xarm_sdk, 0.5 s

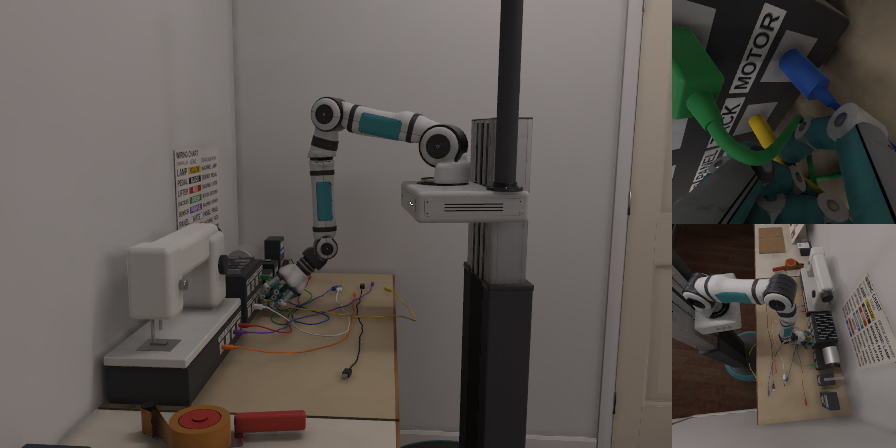R 574 -125 34, 72 11 -68, -64 49 -59, 25, tips 0 25 111, 8 -2 131, -15 -17 78, -8 11 135, -27 -9 147. Base. Camera 384 1657 561, -1 -99 -15, -100 1 0
arm.set_servo_cartesian([574.1, -125.5, 33.7, -139.2, 25.3, -107.5])
arm.set_gripper_position(135)
arm.move_thumb(0.0, 25.3, 111.5)
arm.move_index(7.6, -2.2, 131.5)
arm.move_middle(-14.9, -17.2, 78.5)
arm.move_ring(-7.5, 11.2, 134.7)
arm.move_little(-27.0, -9.5, 146.7)
base.move(0.0, 0.0, 0.0)

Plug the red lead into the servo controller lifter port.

arm.set_servo_cartesian([546.3, -163.6, 98.6, -139.7, 25.2, -117.5])
arm.set_gripper_position(154)
arm.move_thumb(0.0, 28.3, 106.7)
arm.move_index(11.2, -3.1, 133.4)
arm.move_middle(-14.0, -17.3, 80.6)
arm.move_ring(-9.7, 13.5, 136.0)
arm.move_little(-26.8, -9.3, 146.7)
base.move(-0.1, 0.0, 0.0)
